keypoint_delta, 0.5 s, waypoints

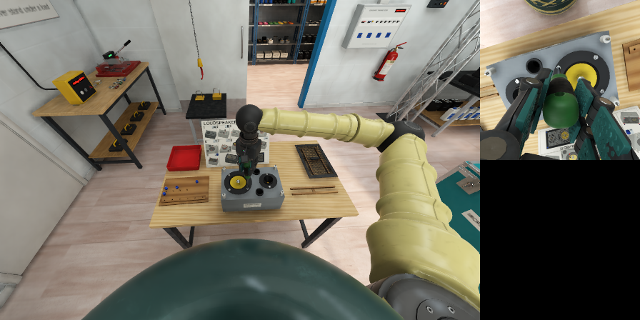R 31 513 421, 1 100 -1, -87 1 49, 30. Base. Head -5 48. Camera 826, 0 74 67, 100 0 0

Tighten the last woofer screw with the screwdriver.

R498502503462501506536500494 B500500500 E500500
